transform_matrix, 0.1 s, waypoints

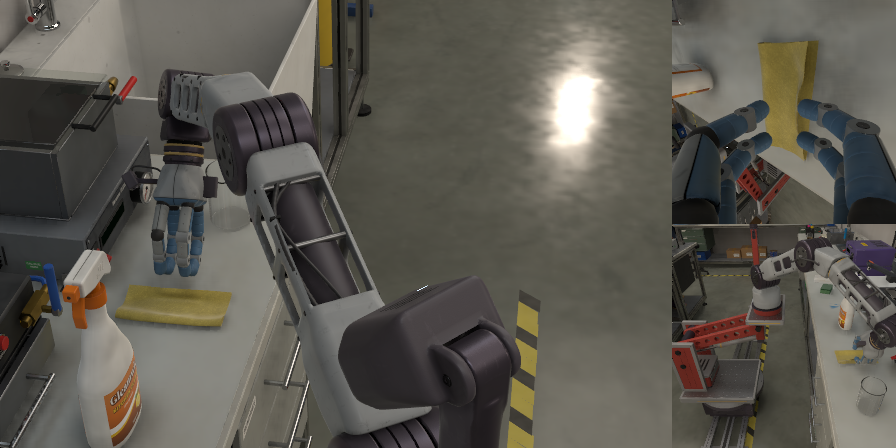R 698 -473 902, -4 60 -80, 5 -80 -60, 26, tips 18 -21 146, 18 21 146, -18 21 147, -18 -21 147. Camera 213 774 1904, 16 -80 -58, -98 -18 -1
matrix: 0.998 0.051 -0.035 0.698 0.062 -0.800 0.596 -0.473 0.002 -0.597 -0.802 0.902; gripper: 0.026; thumb: 0.018 -0.021 0.146; index: 0.018 0.021 0.146; middle: -0.018 0.021 0.147; ring: -0.018 -0.021 0.147

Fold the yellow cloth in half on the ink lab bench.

matrix: 0.998 0.060 -0.019 0.687 0.063 -0.939 0.338 -0.500 0.003 -0.339 -0.941 0.958; gripper: 0.039; thumb: 0.018 -0.028 0.146; index: 0.018 0.027 0.147; middle: -0.018 0.027 0.147; ring: -0.018 -0.027 0.147
